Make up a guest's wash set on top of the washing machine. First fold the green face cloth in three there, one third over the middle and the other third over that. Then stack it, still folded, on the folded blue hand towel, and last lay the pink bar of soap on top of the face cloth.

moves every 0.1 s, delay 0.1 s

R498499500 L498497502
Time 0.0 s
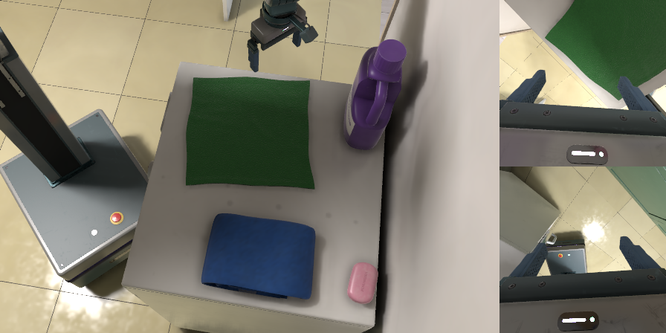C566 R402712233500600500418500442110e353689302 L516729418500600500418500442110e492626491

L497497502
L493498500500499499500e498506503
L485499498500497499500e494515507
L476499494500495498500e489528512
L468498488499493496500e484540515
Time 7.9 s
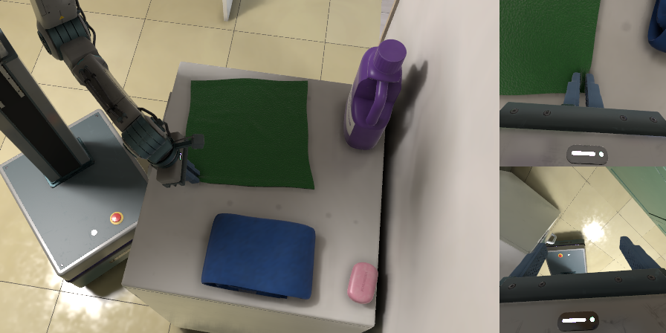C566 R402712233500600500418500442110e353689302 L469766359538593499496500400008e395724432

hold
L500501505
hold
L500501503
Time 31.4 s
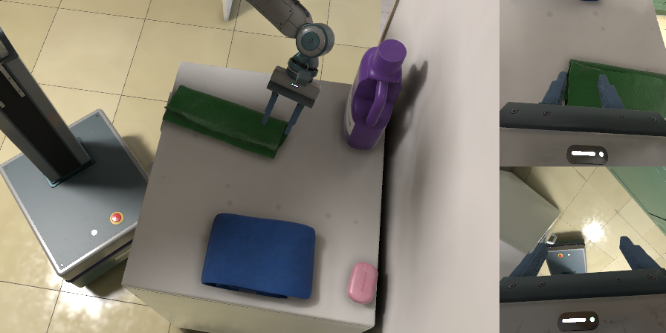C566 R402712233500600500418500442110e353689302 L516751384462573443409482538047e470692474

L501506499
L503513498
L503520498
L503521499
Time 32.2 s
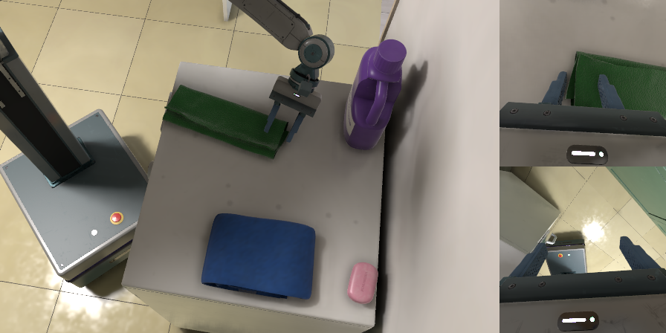C566 R402712233500600500418500442110e353689302 L518761383462573443409482538047e469697468

L496511501
L495505502500500499483
L494501503
L493500503500500499490
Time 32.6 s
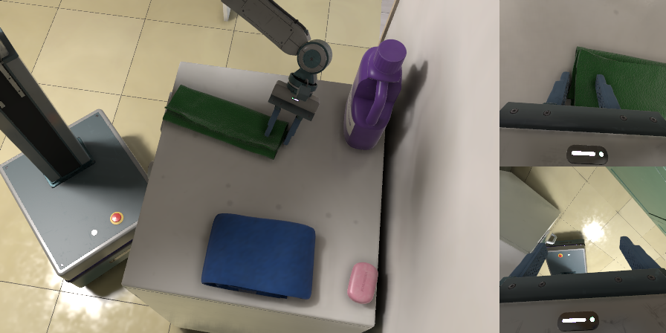C566 R402712233500600500418500442110e353689302 L517765383462573443409483538031e468699466

L493500503500500500490
L493500503500500500490
L493500503500500500490
L493500503501500500490
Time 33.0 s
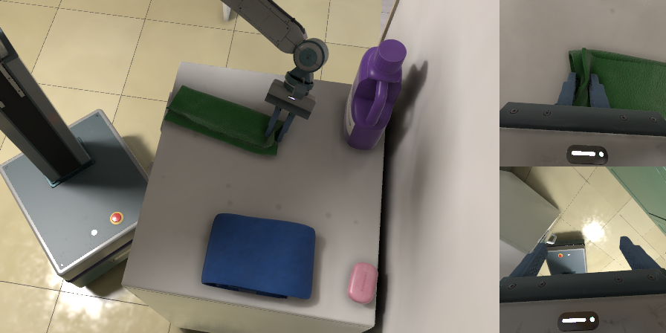C566 R402712233500600500418500442110e353689302 L515765384462573443409483538014e467698468

L493501503501500500493
L494501502501500500494
L495501502500500500495
L497501501500500500495
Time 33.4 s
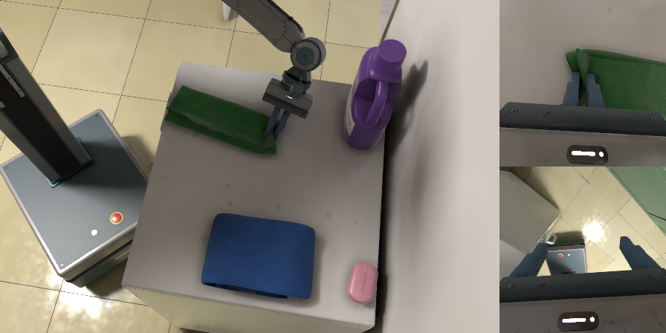C566 R402712233500600500418500442110e353689302 L514765385462573443409482538010e466698470

L498501501500500500495
hold
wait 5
L498492500501499501500
L498481500502499503500
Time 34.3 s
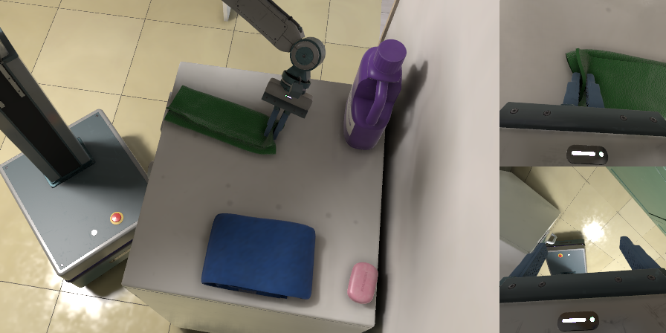C566 R402712233500600500418500442110e353689302 L514765385462573443409482538009e466698470

L498464500503498506500
L498448501503497509500
L498437501504496511500
L498432501504496513500
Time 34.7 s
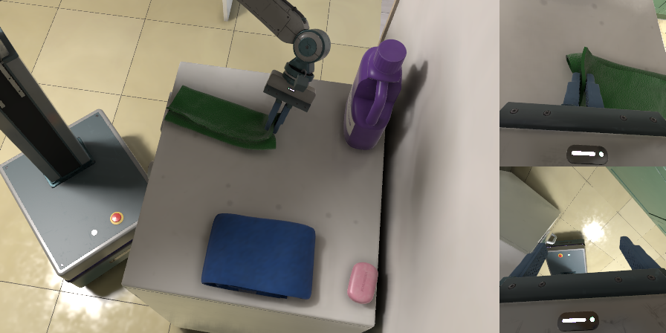C566 R403712233500600500418500442110e353689302 L514754385459572444410475535009e468695473

L498431500504497513500
L499430500504497513500
L499430500504496514500
L499428500504495515500
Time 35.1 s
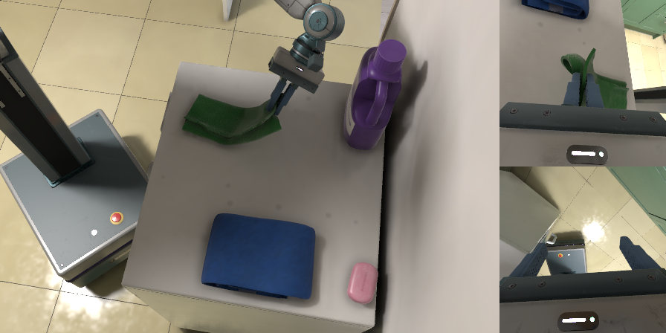C566 R402712233500600500418500442110e353689302 L513732385452569446413461529008e475685478

L498426501504494516500
L497424501504494517500
L497422500504493518500
L495423496504492519500
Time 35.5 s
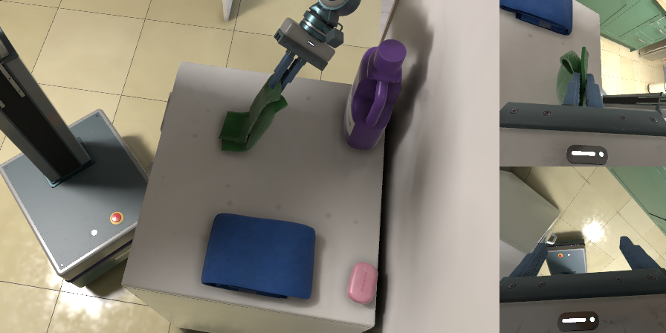C566 R402712233500600500418500442110e353689302 L514709385444562446419446521008e483672482

L489431485503492517500
L481443471502492514500
L471461456501493509500
L465478445501494505500
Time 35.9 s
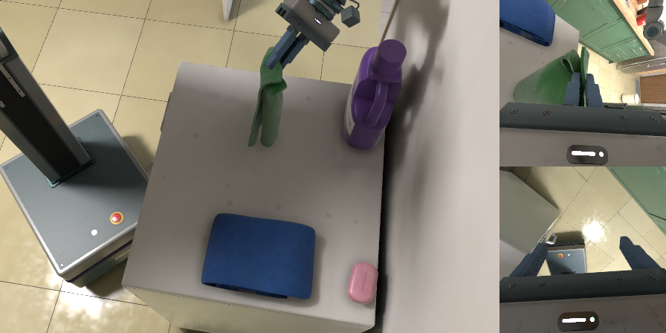C566 R402712233500600500418500442110e353689302 L510688379438554443428431512008e487663482

L461490438500495502500
L460496436500495501500
L460497435499495500500
L460498436499495500500
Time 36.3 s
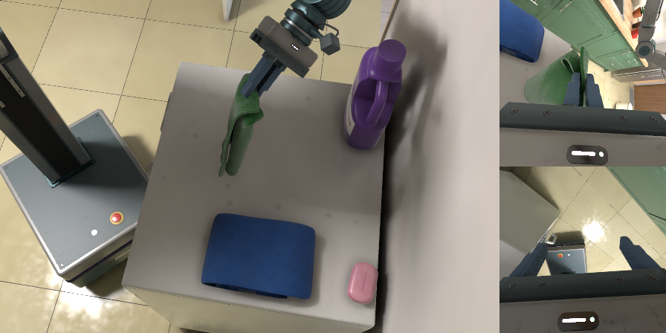C566 R402712233500600500418500442110e353689302 L498684360440553440430429508008e485678470

L460497436500496500500
L460498437500496500500
L460497436500495500500
L460498436500495500500
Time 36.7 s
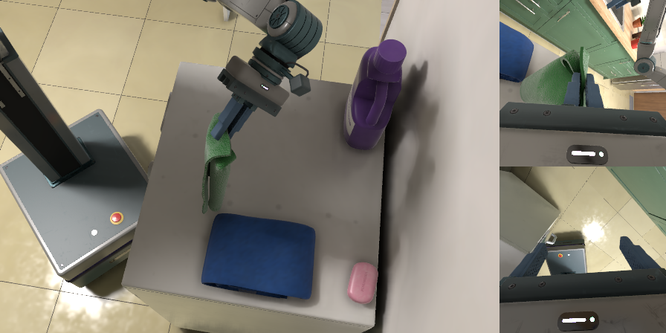C566 R402712233500600500418500442110e353689302 L486684339443553437430429505008e478694447

L460498436500495500500
L461499437500495500500
L464504441500495500500
L470510447500495500500
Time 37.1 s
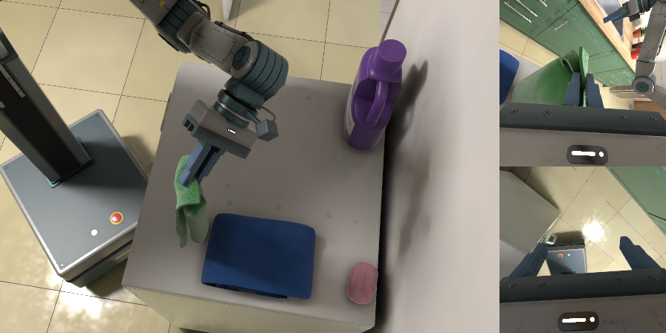C566 R402712232500600500418500442110e353689302 L473684319446552434429429501008e465705422

L483521462500495500500
L497530476500496499500
L513536491500496498500
L527537499500497496500
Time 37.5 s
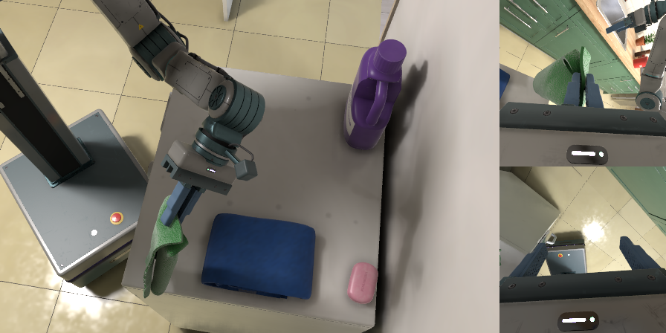C566 R402712232500600500418500442110e353689302 L468692306449553432429429498008e453709408

L539535504501498493500
L547533506501499491500
L552531508501499490500
L553529508501499489500
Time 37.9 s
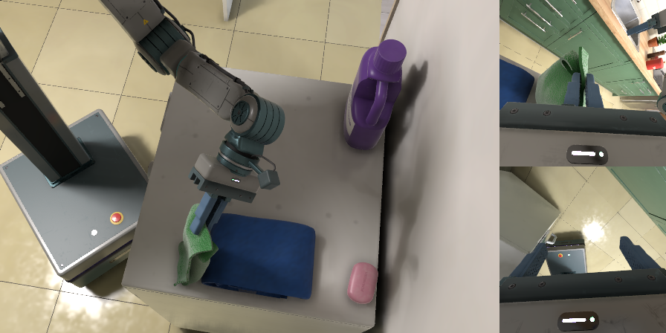C566 R402712233500600500418500442110e353689302 L480703306454556431425434497008e456709411

L554528509501499489500
L553529509501500489500
L552531508501500489500
L551533507500500488500
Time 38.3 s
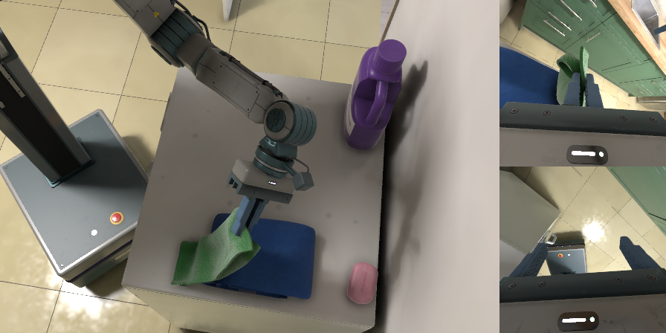C566 R402712232500600500418500442110e353689302 L498713309461561432418443496008e463705414

L549536506500499488500
L547538506501499489500
L545540505501499489500
L542542504501499488500
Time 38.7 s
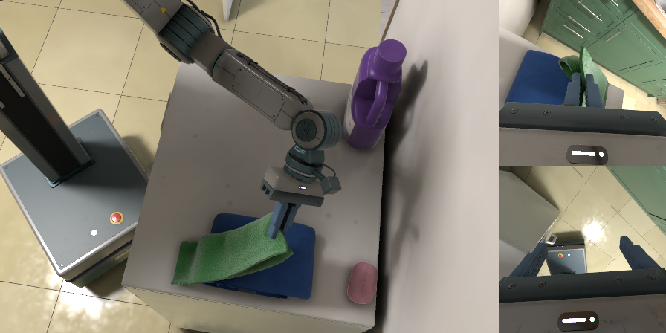C566 R402712232500600500418500442110e353689302 L514725310468566432412454496007e468701413

L537539503501500489500
L531536503501500490500
L526532502501500490500
L523530502501499491500
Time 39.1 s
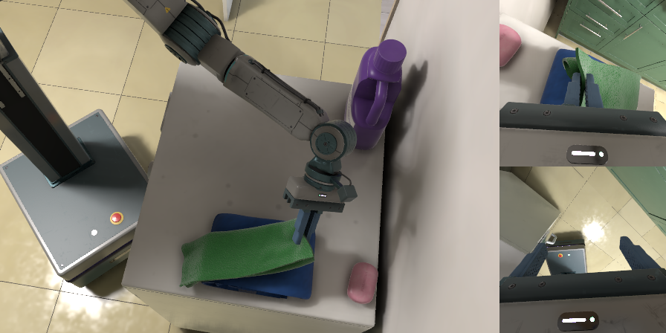C566 R402712233500600500418500442110e353689302 L527739311476569432407464496007e471697409

L520526502500499491500
L517523502500499492524
L512514502
L509506501501500497540
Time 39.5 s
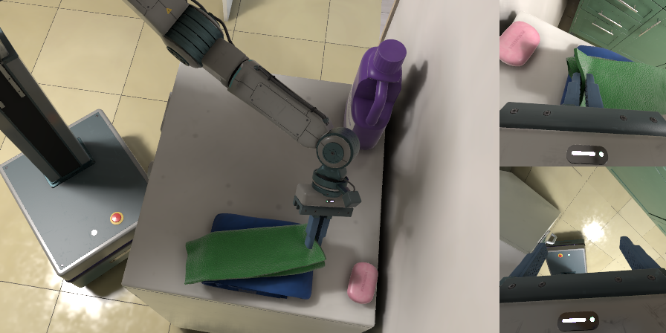C566 R402712233500600500418500442110e353689302 L533748311482571432404472496007e473695406

L508499501501500498540
L509495501500500499538
L511493501
L512493502
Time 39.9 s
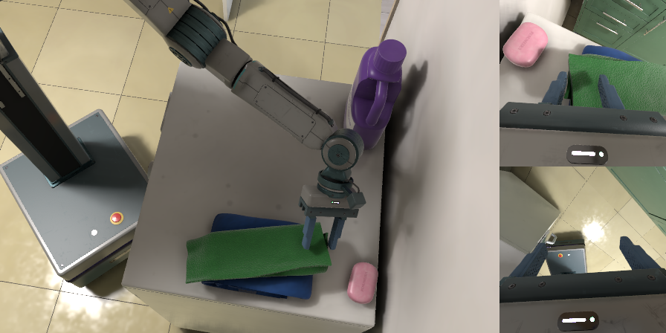C566 R402712232500600500418500442110e353689302 L537748312483572432404474496047e474692403

L510493501
hold
hold
hold
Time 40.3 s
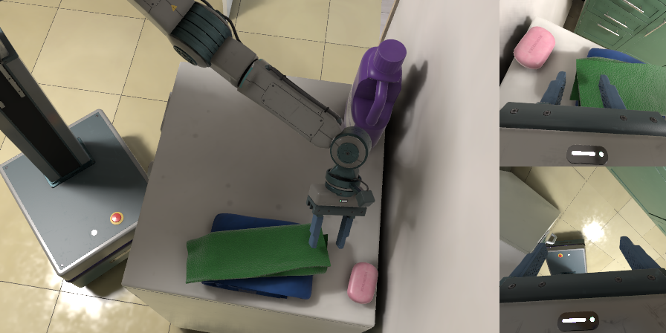C566 R402712233500600500418500442110e353689302 L540747312483571432404474496050e477689402

L498498501
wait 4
L498498501
hold
hold
L497487501
L497476501
L499466499501499499500
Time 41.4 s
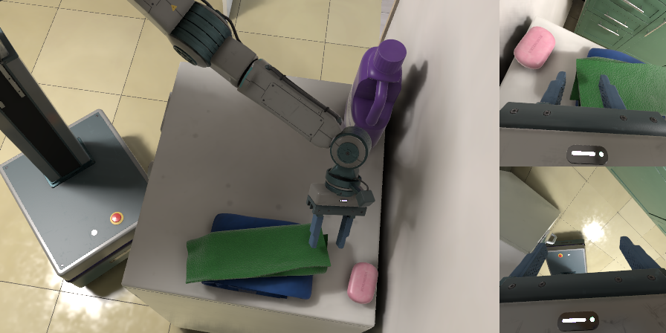C566 R402712233500600500418500442110e353689302 L540747312484572432404474496050e477689402

L502462497501497499511
L505464495503491498500
L508468493504485498521
L511471491505480497500
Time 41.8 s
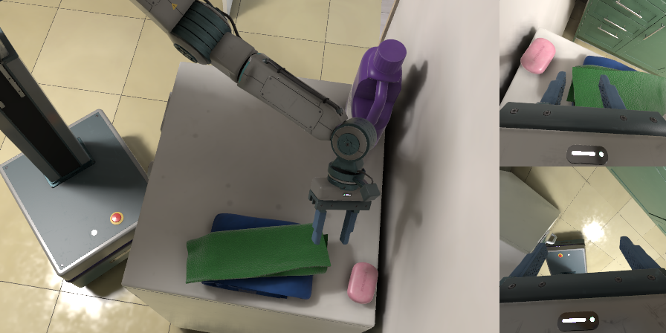C566 R402712233500600500418500442110e353689302 L541736311487573433404475492050e477690404

L513471490505478496510
L515471489506477495500
L515472488506476495508
L515474487506476496500
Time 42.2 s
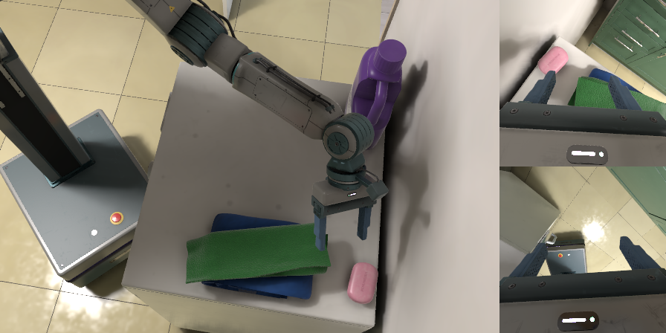C566 R402712233500600500418500442110e353689302 L545727308505577436407480469080e475692404

L516477488506476497506
L515480488507476498500
L515484489507476499505
L515486489508476499500
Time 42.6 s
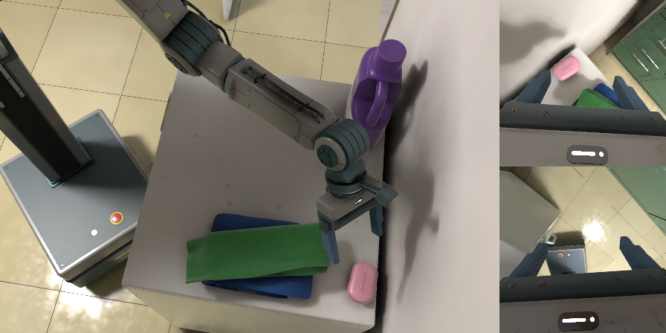C566 R402712232500600500418500442110e353689302 L550720304523581446418486444094e473690396

L515488490508476499505
L514489490508476499500
L514489490507476499504
L513490490507478500500
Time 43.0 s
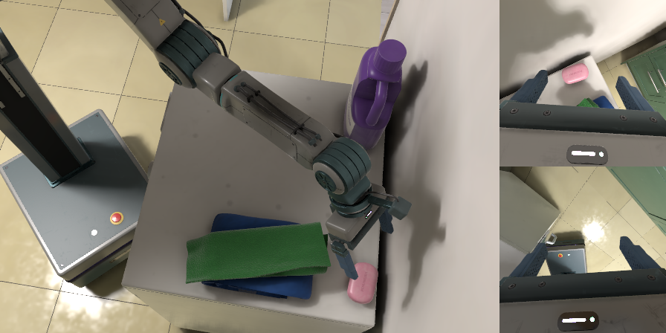C566 R402712232500600500418500442110e353689302 L556717300537585461436492423104e472683386

L512491491506480500500
L508493493505484500500
L505494496504489499500
hold
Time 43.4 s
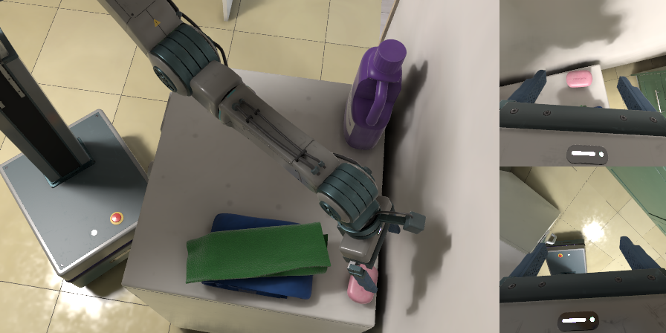C566 R402712232500600500418500442110e353689302 L560715297544587477456498410108e473672375

hold
L499498502500499500500
hold
hold
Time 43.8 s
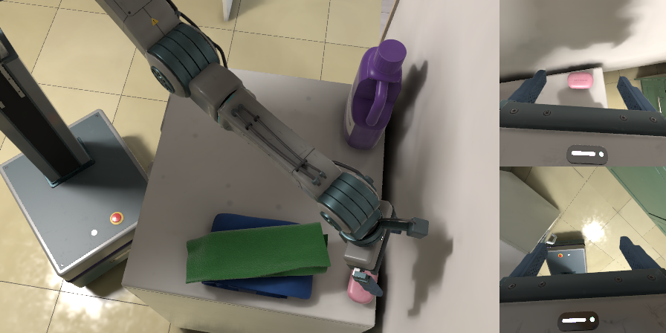C566 R402712232500600500418500442110e353689302 L561714296545587481460500408108e473668372

hold
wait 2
L498497503
hold
hold
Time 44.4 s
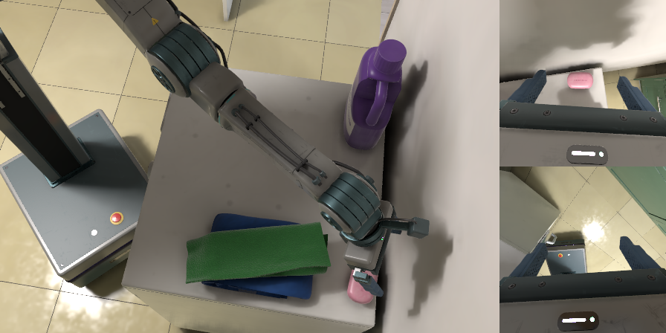C566 R402712232500600500418500442110e353689302 L561714296545587481461500408108e473668372

hold
L499499501
hold
hold
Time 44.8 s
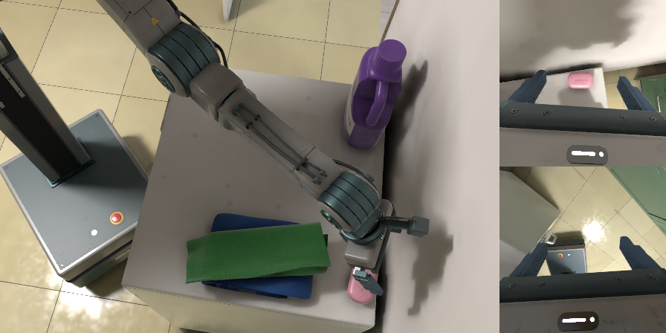C566 R402712232500600500418500442110e353689302 L561714296545587481461500408108e473669373

R499500501 L498499501
R499504501e501503498 L498503502e501500497
R499511501e501510498 L498510502e501507497
R499519501e501518498 L498519502e501515497
R499526501e501523499 L499526501e501519497
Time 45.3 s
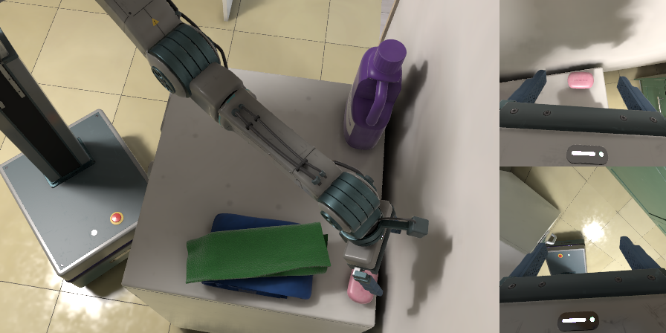C566 R402713233500600500418500442110e353690302 L561715296545587481461500408108e473670373

R499531500e500526499 L499531501e501521497
R499531500e500526499 L498530501e501521497
R499527500e501525499 L498526501e501521497
R499524501e501525498 L498524501e501521497
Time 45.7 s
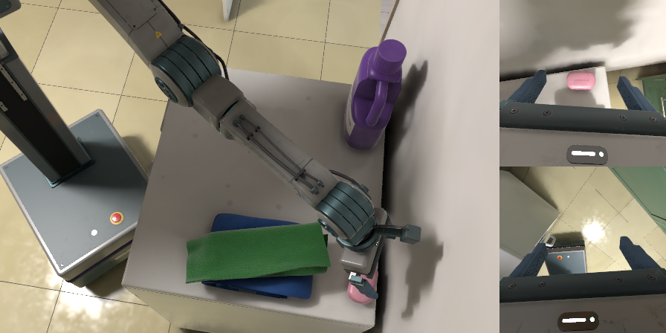C566 R402723232500600500418500442110e353699302 L561725296545587481461500408108e473678373

R499524501e501525498 L498524501e501522497
R499526501e501526498 L498525501e501522497
R499527501e501526498 L498526501e501523497
R499527501e501526498 L499526501e501523497
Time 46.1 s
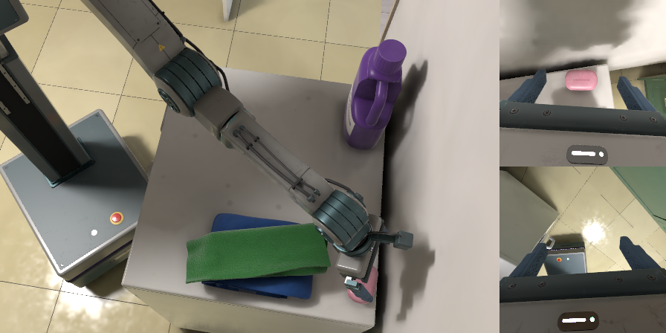C566 R402732233500600500418500442110e353707302 L561734296545587481461500408108e473687372

R499528501e501527499 L499527502e501523497
R499526501e501526498 L498526502e501523498
R499526501e501525498 L498525502e501522498
R499524501e501524498 L498524501e501522497
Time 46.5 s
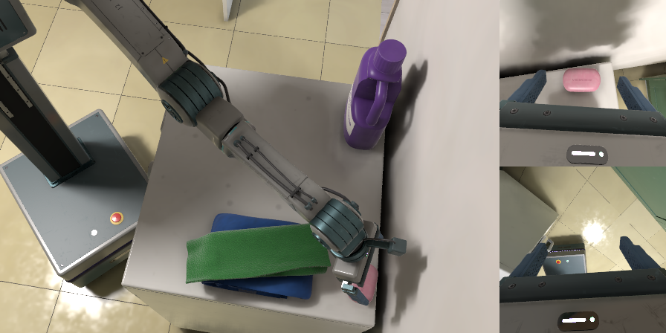C566 R402741233500600500418500442110e353717302 L561743296545587481461500408108e473696372

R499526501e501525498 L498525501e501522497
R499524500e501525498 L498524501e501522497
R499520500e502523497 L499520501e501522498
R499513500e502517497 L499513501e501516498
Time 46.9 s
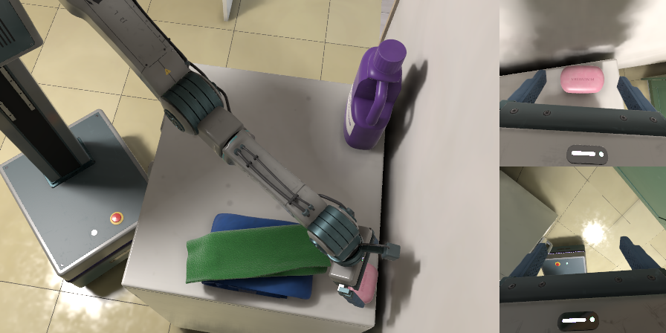C566 R402750233500600500418500442110e353725302 L561751296545587481461500408108e473704372

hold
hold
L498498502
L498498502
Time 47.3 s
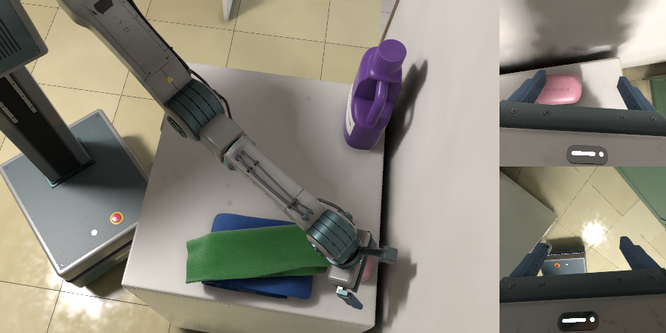C566 R402753232500600500418500442110e353730302 L561755296545587481461500408108e473710372

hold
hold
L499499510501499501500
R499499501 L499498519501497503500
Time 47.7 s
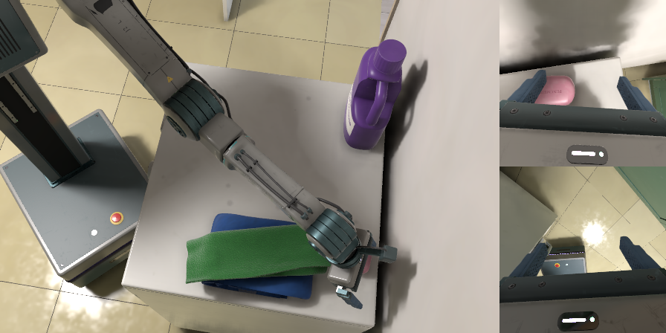C566 R402753232500600500418500442110e353730302 L561755296545587481461500408108e473710372

L499499533502495504500
L499500541502493506500
L499506538502494505500
L499512528501495504500
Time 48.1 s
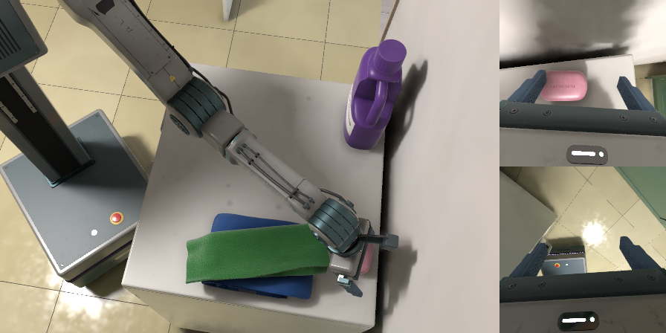C566 R402753232500600500418500442110e353730302 L561755304543589484465500406108e474715377

L498518515
L499519507
L499519503
L499516502
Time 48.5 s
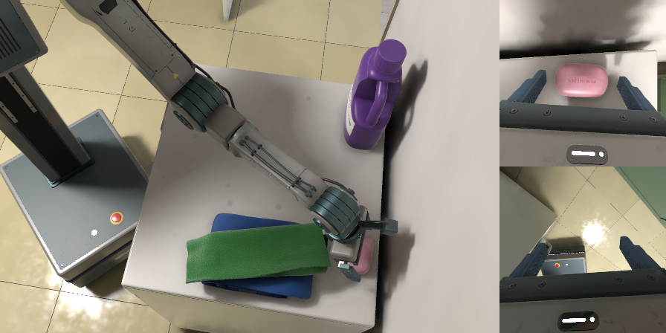C566 R402753233500600500418500442110e353730302 L561760311540591487469500405108e474719382

L498511501
L498505501
hold
L499498501500500500460
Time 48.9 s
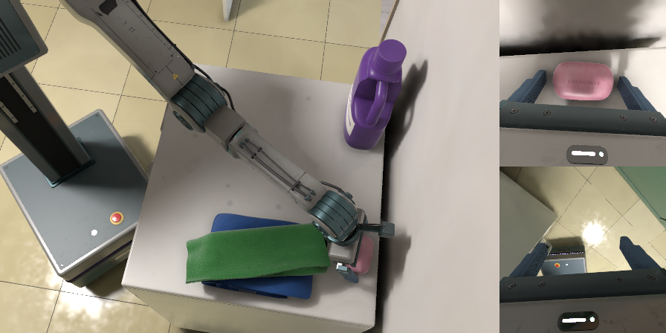C566 R402753233500600500418500442110e353730302 L561765311540591487469500405108e474719382

L499498501500500500460
L499498501500500500460
hold
L499498500500500500460
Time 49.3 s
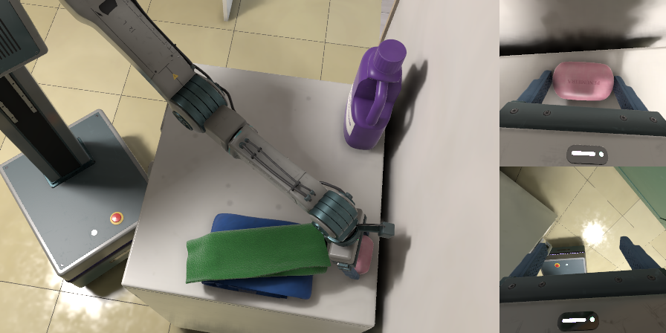C566 R402753233500600500418500442110e353730302 L561765311540591487469500405087e474719382

L499498500500500500490
L499498500500500500490
L499498501500500500490
L498498501500500500490
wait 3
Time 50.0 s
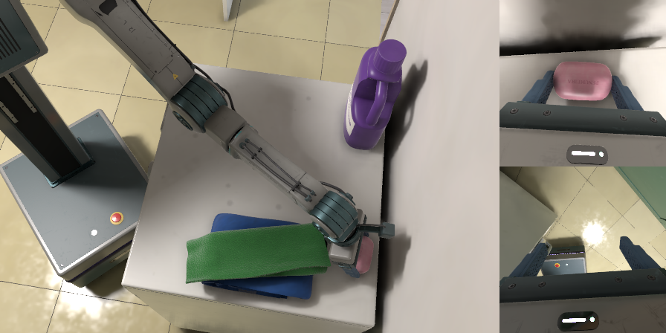C566 R402753233500600500418500442110e353730302 L561765311540591487469500405083e474719382

L499498501
hold
hold
L498488501500502499500
L497477501500504499500
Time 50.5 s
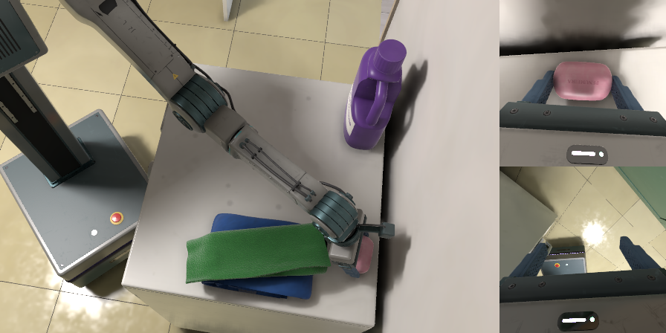C566 R402753233500600500418500442110e353730302 L561765311540591487469500405083e474719382

L495461500500506499500
L492451501500507500500
L486449500500510500500
L479454500500513500500
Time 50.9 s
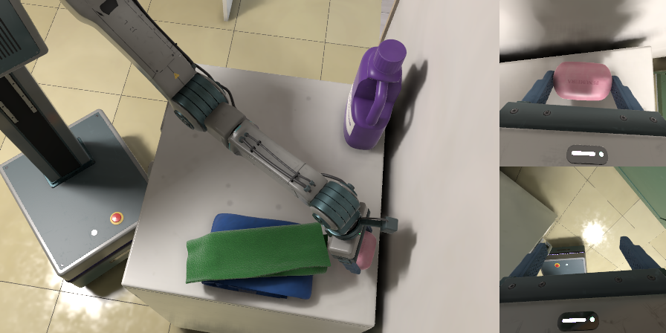C566 R402753233500600500418500442110e353730302 L560754311539591484463500407083e474720383

L474466499500518500500
L470477498500521500500
L467486498500523501500
L464491498500524501500
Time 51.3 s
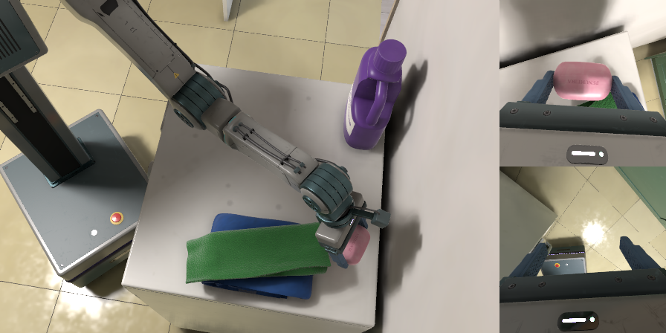C566 R402753233500600500418500442110e353730302 L552743311536590477445500416083e474722385

L462494498500525500500
L460496498500525500500
L459496498500525500500
L459496499500524500500
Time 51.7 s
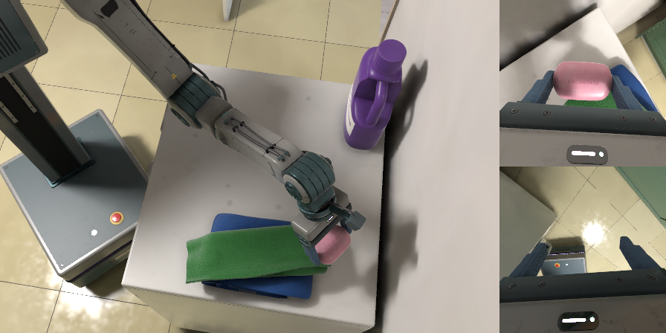C566 R402753233500600500418500442110e353730302 L540742310528591468425500434083e471729389

L459496499500524500500
L460496499500525500500
L460497498500525501500
L460496498500525501500
